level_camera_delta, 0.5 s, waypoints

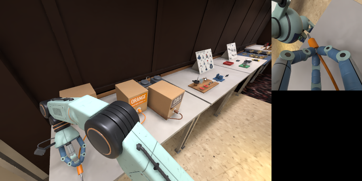R -242 478 183, 43 73 -52, -47 68 56, 6, tips 0 -12 145, 10 4 146, -9 3 146. Base. Camera 564, 0 55 83, 100 0 0

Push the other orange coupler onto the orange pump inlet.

R551493491500434501494t500501500i494499498m507498496 B500500500
